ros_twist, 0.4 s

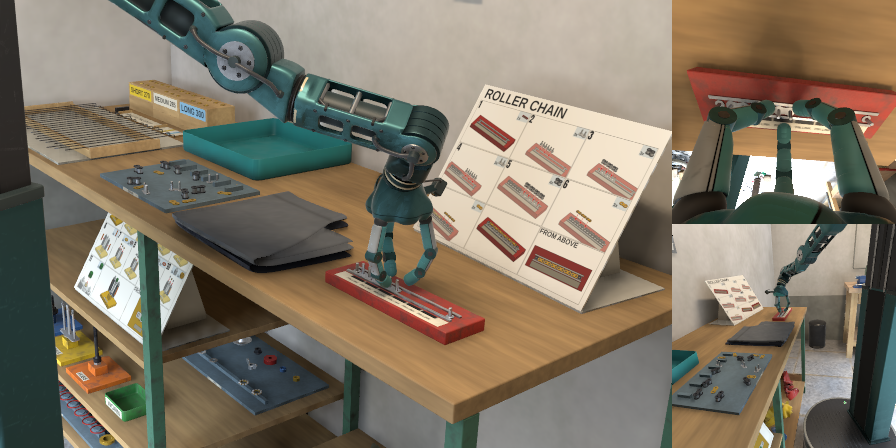R 286 -462 45, 0 0 -100, -71 -70 0, 26, tips 0 -21 152, 18 10 152, -19 11 152. Base. Camera -835 -966 551, 83 45 -33, 49 -87 3

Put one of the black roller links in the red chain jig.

twist: {linear: {x: 0.000, y: 0.001, z: 0.046}, angular: {x: 0.00, y: 0.00, z: 0.00}}
gripper: {position: 0.026}
thumb: {thumb_x: 0.000, thumb_y: 0.000, thumb_z: 0.000}
index: {index_x: 0.000, index_y: 0.000, index_z: 0.000}
middle: {middle_x: 0.000, middle_y: 0.000, middle_z: 0.000}
cmd_vel: {linear: {x: 0.000, y: 0.000}, angular: {z: 0.000}}
